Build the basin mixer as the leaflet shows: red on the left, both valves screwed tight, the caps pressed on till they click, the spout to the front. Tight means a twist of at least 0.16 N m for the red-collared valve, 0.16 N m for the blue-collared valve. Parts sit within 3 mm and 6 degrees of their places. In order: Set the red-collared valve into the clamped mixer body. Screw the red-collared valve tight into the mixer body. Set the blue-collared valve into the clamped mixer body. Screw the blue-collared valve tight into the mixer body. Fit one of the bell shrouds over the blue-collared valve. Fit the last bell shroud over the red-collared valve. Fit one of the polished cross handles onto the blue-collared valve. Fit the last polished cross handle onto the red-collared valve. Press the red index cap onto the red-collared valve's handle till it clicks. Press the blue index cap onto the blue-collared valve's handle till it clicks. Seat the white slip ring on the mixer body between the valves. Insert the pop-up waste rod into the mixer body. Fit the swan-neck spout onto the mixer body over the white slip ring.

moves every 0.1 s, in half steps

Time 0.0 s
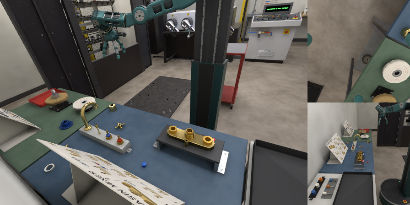C532 R428564517500600500443500418148t500416653i573542653m427542653e483509493

hold
R495502488500500503500t500506500i495497500m505497500
R486508468498502507500t500512500i490494500m510494500
R477512444497502513500t500511500i490494500m510494500
R471516425497502515500t500509500i491495500m509495500
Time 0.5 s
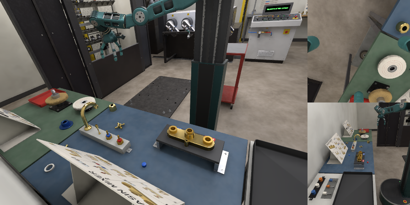C532 R424566508493600499442495419128t500428653i562536653m438536653e483511490

R470520408496504517500t500506500i491495500m509495500
R469520398494506518500t500505500i491495500m509495500
R473520393493506519500t500505500i491495500m509495500
R478518390491506521500t500507500i491495500m509495500
R484518391490508519500t500508500i491495500m509495500
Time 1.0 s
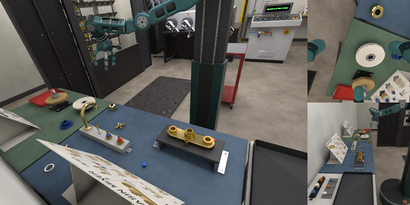C532 R416571481476597494440480423101t500437653i549528653m451529653e485516477

R490516388490508516500t500508500i490494500m510494500
R496516389489508515500t500508500i490494500m510494500
R500516388487508513500t500508500i490494500m510494500
R507516387487508513500t500508500i490494500m510494500
R513512388486510512500t500509500i489494500m511494500
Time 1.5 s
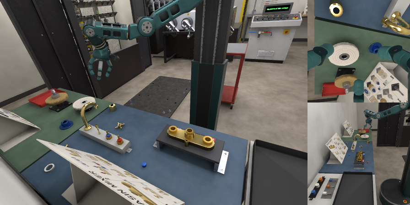C532 R416575450463592487437465430070t500450653i535520653m465520653e489521464

R521514391486510509500t500512500i489494500m511494500
R524512391486510509500t500512500i489493500m511493500
R532514392487510506500t500513500i490494500m510494500
R538514393485510504500t500513499i494497499m506497499
R543514396485510504500t500513499i496498499m504498499
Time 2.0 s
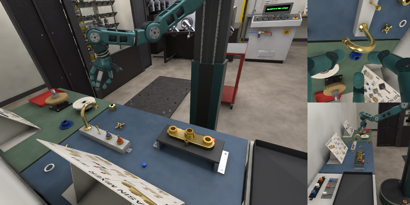C532 R424579421456588480433453442036t500470653i521512653m479512653e496526451

R549514399486510502500t500503499i495497498m505497498
R554512403487512500500t500503498i492495497m508495497
R559512406486512499500t500504500i500500501m500500501
R568514409487510497500t500503500i499500500m501500500
R571514414488510495500t500505499i497498498m503498498
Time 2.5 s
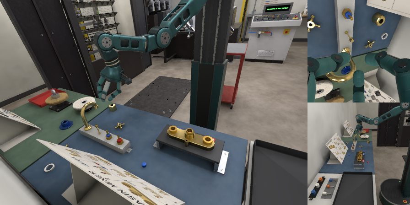C532 R439582395454585475427448455025t500476652i517510652m483510652e505532441

R576514416488512495500t500501501i503501501m498501501
R579514420489512493500
R585514426491510492500
R590514433491510489500
R594514437491510489500m499501500
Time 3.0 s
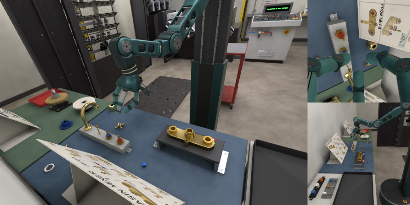C532 R462586375457586473419450468028t500477653i520511653m481511653e516537433

R596514440493510488500
R598514446494510487500
R601514452497510487500
R604514459498510486500
R605512464498510486500
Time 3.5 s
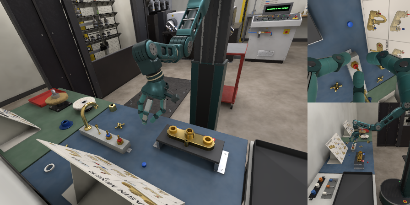C532 R489590362465590474411459478029t500477653i520511653m480511653e528542428

R608512470500508484500
R609512474501508483500
R611512483501508483500
R612512487504508483500
R613512494506506482500
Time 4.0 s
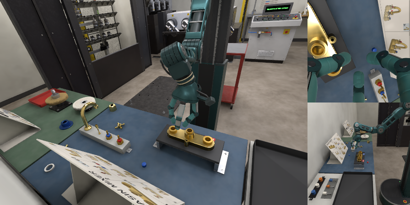C532 R519593356476595479405473485029t500477653i520511653m480511653e540547426

R611508498507506484500
R612508506507506484500
R613508510510506484500
R608508517511504483500
R607506522513504484500
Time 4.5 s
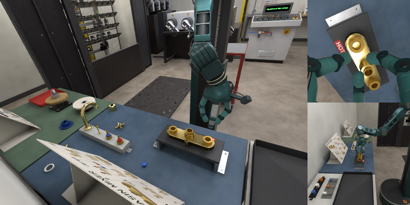C532 R549595359490599488401488488029t500477653i520511653m480511653e551551427

R607504528514504486500
R604506533516502484500
R583506530514502488500
R556506526511500491500
R530504514506500495500
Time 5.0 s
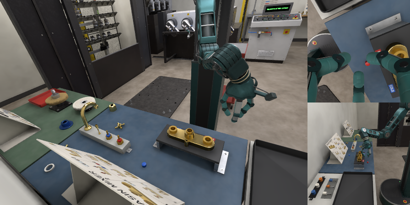C532 R571597367499600499401499489029t500477653i520511653m480511653e560554429

hold
hold
hold
R500500500
B500500496
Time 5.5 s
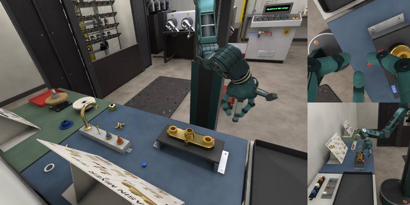C532 R572597367500600500401500489029t500477653i520511653m480511653e560554429

B500500486
B500500472
R496500501 B500500458
B500500446
B500500436
